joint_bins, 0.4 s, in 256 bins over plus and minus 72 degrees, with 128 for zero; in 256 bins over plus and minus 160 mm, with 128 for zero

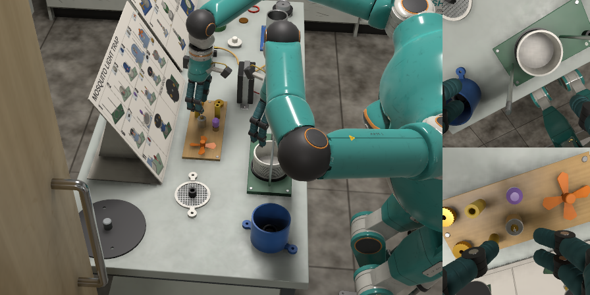R joints 114 51 -84 78 100 -81 -24, 595 -125 90, 2 5 -100, 26 97 5, 33, tips 0 -26 146, 12 24 146, -12 24 146. L joints 122 58 -69 116 -70 95 -37, 403 77 206, 0 0 -100, -56 -83 0, 104, tips 0 61 145, 12 -60 147, -12 -60 146. Torso joints 404. Base. Camera 444 1130 1140, 5 -72 -69, -100 -8 1

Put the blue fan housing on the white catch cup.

128 128 128 128 128 128 128 67 128 128 128 128 128 128 128 128 128 127 153 130 136 135 131 139 211 128 128 128 128 128 128 128 128 128 129 128 128 128
